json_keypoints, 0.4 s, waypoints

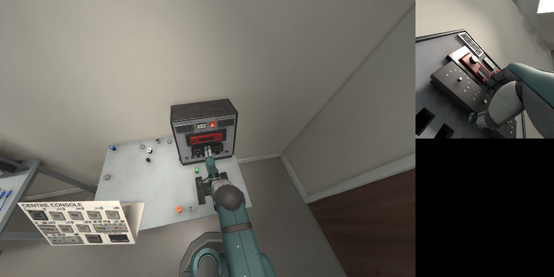R -62 670 161, -14 98 -17, -5 16 99, 44, tips 15 16 124, 21 75 125, 4 76 125. Base. Head 90 55. Camera -60 246 888, 0 58 -82, 100 0 0
{"arm": {"points": [-45.7, 552.4, 181.1, -60.4, 664.3, 129.3, -63.8, 674.8, 192.5], "thumb": [15.1, 16.3, 124.2], "index": [20.9, 75.4, 125.4], "middle": [3.9, 75.5, 125.2]}, "base": [0.0, 0.0, 0.000], "head": [1.568, 0.954]}

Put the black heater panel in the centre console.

{"arm": {"points": [-45.0, 557.2, 190.7, -59.5, 667.6, 139.5, -62.7, 678.4, 187.8], "thumb": [17.0, 42.2, 118.3], "index": [20.9, 59.3, 121.4], "middle": [4.1, 65.8, 122.4]}, "head": [1.565, 0.954]}
